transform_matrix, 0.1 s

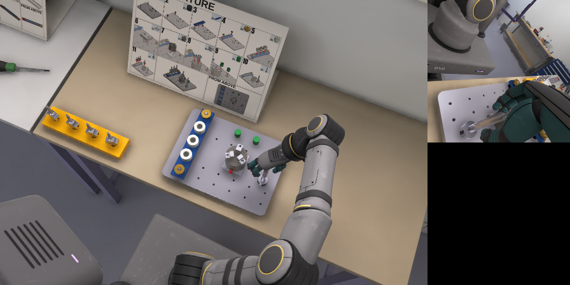R 371 -39 106, 0 0 -100, -54 84 0, 32, tips 13 17 104, 18 62 105, 3 61 105. Base. Camera 9 -63 1126, 34 16 -93, 44 -90 1
matrix: -0.841 -0.542 0.002 0.371 -0.542 0.841 -0.001 -0.039 -0.001 -0.002 -1.000 0.106; gripper: 0.032; thumb: 0.013 0.017 0.104; index: 0.018 0.062 0.105; middle: 0.003 0.061 0.105
base: 0.000 0.000 0.000

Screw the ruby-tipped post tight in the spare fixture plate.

matrix: -0.842 -0.540 0.002 0.371 -0.540 0.842 -0.002 -0.039 -0.001 -0.003 -1.000 0.106; gripper: 0.026; thumb: 0.013 0.021 0.104; index: 0.018 0.058 0.105; middle: 0.003 0.056 0.105
